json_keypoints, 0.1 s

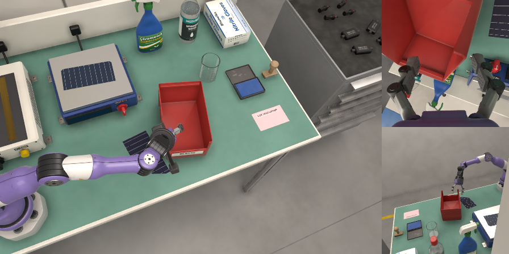R 388 -308 119, 62 11 -78, -59 72 -37, 70. Camera -4 -462 988, 45 10 -89, 38 -92 9
{"arm": {"points": [313.9, -321.0, 212.2, 414.9, -340.6, 135.7, 361.6, -276.0, 102.0]}}

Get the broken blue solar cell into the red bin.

{"arm": {"points": [311.5, -300.4, 225.7, 411.8, -318.6, 147.9, 357.5, -254.3, 115.3]}}
